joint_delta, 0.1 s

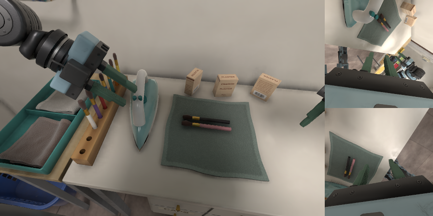R joints 138 62 -93 121 -75 97 -69, 420 -285 1011, 0 0 -100, -79 -62 0, 56. L joints 140 62 -99 123 127 -49 77, 428 125 1052, 6 -74 -67, 40 -60 70, 31. Torso joints 382. Base. Head 9 49. Camera 201 12 1282, 65 10 -75, 15 -99 0

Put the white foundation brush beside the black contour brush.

L492554501495527478531500 E501500
